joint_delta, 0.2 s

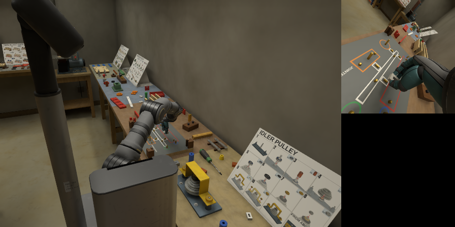R joints 51 52 8 65 32 42 -67, 521 -365 86, 1 1 -100, 100 -1 1, 13, tips 13 24 104, 17 49 105, 3 50 105. Torso joints 582. Base. Camera -594 107 765, 83 -37 -42, -40 -91 2

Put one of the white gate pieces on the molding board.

R496539507485504473488487t501513496i500491497m501495498 B500500500
